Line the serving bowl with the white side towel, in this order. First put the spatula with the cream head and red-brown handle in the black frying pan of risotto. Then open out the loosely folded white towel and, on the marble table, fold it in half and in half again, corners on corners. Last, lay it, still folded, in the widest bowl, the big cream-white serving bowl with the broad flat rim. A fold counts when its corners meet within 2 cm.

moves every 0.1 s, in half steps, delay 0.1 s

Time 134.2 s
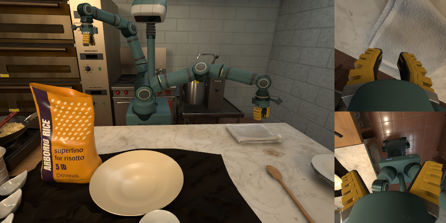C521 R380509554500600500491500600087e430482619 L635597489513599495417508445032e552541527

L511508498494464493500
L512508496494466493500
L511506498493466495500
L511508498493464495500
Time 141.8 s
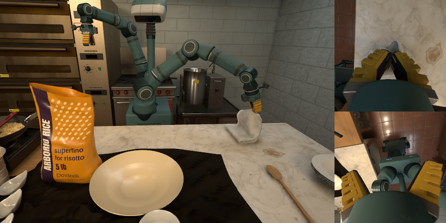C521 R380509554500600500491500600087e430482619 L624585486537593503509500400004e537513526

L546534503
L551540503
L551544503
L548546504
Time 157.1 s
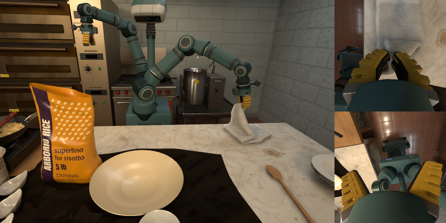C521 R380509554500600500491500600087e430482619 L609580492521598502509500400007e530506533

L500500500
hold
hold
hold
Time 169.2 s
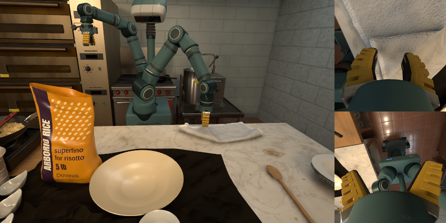C521 R380509554500600500491500600087e430482619 L556603485500600500496500400047e516494528

L514526508500478500500
L510532506500482500500
L509534506500486500500
L505530504500492500500
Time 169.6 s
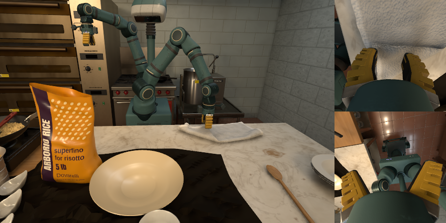C521 R380509554500600500491500600087e430483619 L559610486499600500511500401047e521497526

L502526501
L500522500
L500516500501500498490
L497510501501500498490
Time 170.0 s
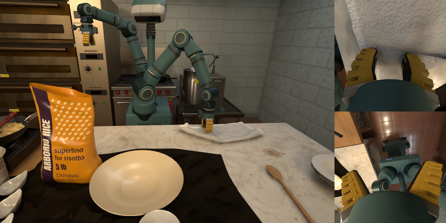C521 R380509554500600500491500600087e430482619 L559614486500600500512500401047e523499524

L496508500502500501490
hold
L496508500500500500490
L496508500500500500490
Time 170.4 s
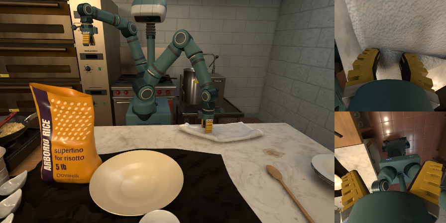C521 R380509554500600500491500600087e430482619 L559615486501600500512500401040e523499524

L494508500501500503490
L496508499501500503490
L497508501500500500490
L497508501500502500490
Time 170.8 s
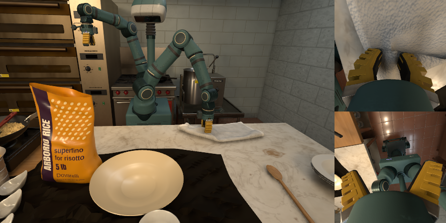C521 R380509554500600500491500600087e430482619 L558615486500600500513500401032e523499524

L497508501502502501490
hold
hold
hold
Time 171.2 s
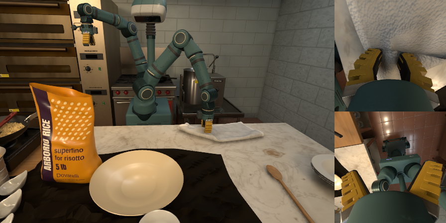C521 R380509554500600500491500600087e430482619 L558615486500600500512500401032e523499524

hold
L498508499500500500490
L498508499500500500490
L497508501501500503490
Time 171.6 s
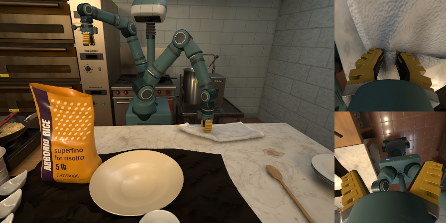C521 R380509554500600500491500600087e430482619 L558615486501600499512499401026e523499524

hold
L498508499502500501490
L500508500500500500491
L499508502500500500492
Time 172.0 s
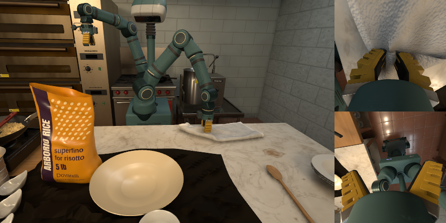C521 R380509554500600500491500600087e430482619 L558615486500600500512499401017e523499524

L499508502502500501493
L499508502502500501494
hold
L496502499502502501500
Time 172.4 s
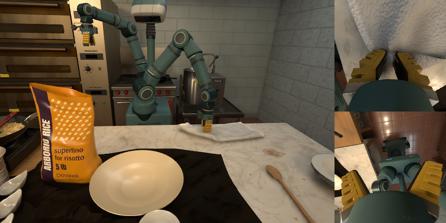C521 R380509554500600500491500600087e430482619 L558615486500600500512500401012e523499524

L496494494502504501500
L492482488502508501500
L489468483501514503500
L485462477499520502500e484488513
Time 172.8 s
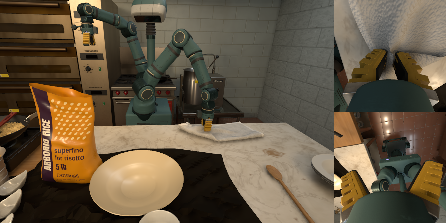C521 R380509554500600500491500600087e430483619 L557612485500600501508501400012e520497524

L485462473500526500500e485488511
L483468472500530500500
L480470469500534500500
L481474471500534500500
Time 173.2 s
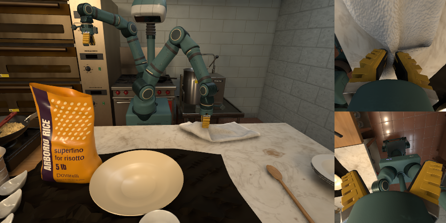C521 R380509554500600500491500600087e430483619 L553604478500600500488500401012e517494525

L482478474502530501500
L487482478499524502500
L491488484499516502500
L496494494500508500500
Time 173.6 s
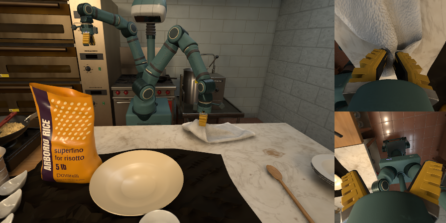C521 R380509554500600500491500600087e430483619 L550599473500600501468500405011e516494526

L499498497500504500500
hold
L500500500
hold
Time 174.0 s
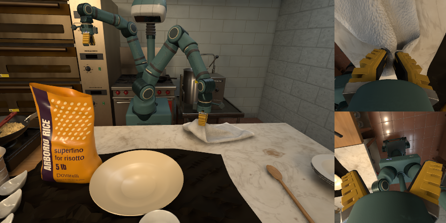C521 R380509554500600500491500600087e430483619 L550599473500600501466500406011e516494526

L497502501500498500500
L497506503500494500500
L494514504500488500500
L489522506500478500500
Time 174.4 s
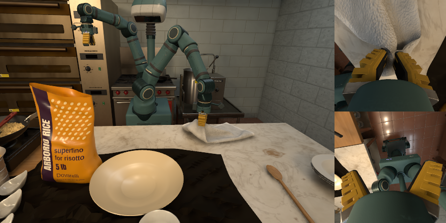C521 R380509554500600500491500600087e430483619 L549601473500600501473500404011e516494525

L486530509498472499500
L485534511498470499500
L485534511500474500500
L489534513500478500500
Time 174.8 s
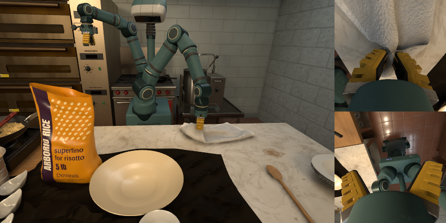C521 R380509554500600500491500600087e430483619 L545608476500600500493500400011e515494520

L491528512500482500500
L494520509500488500500
L498512506500492500540
L499506502
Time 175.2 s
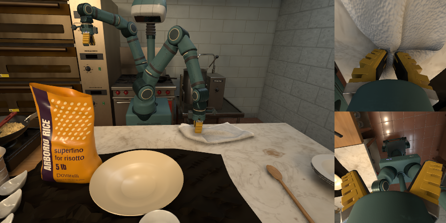C521 R380509554500600500491500600087e430483619 L544612477500600500501500400011e516495518

hold
hold
L500500500
hold
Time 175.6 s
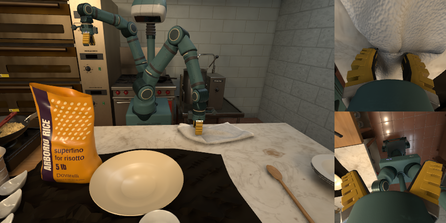C521 R380509554500600500491500600087e430483619 L544612477500600500502500400048e516495517

hold
hold
L500490500
L500478500
L500462500
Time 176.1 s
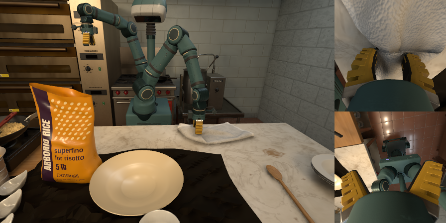C521 R380509554500600500491500600087e430483619 L544610477500600500502500400048e514493518

L502448501
L512446503500504500500
L523450502500510500500
L519470501500508500500
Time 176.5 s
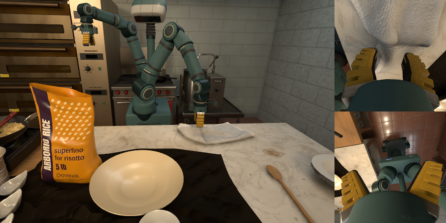C521 R380509554500600500491500600087e430483619 L547598478500600500498500400048e509490524

hold
hold
L511496500500504500500
L526490504500510500500
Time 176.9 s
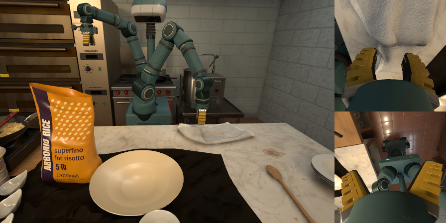C521 R380509554500600500491500600087e430483619 L549597478500600500494500400048e509490525

L545484505500520500500
L561478504500526500500
L571476506500530500500
L579474507500534500500
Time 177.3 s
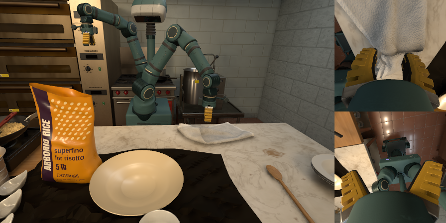C521 R380509554500600500491500600087e430483619 L561592479500600500477500403048e516494531

L577476506500534500500
L574480508500534500492
L573488505501534498500
L571494504501534498500
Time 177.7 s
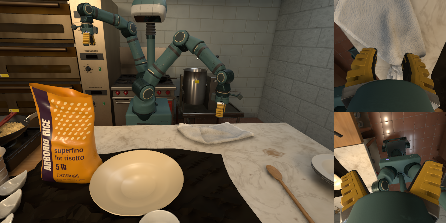C521 R380509554500600500491500600087e430483619 L578588481500600500452500412045e526502536

L567498505500534500500
L569498505500534500500
L569500505501534498500
L569500505501534498500
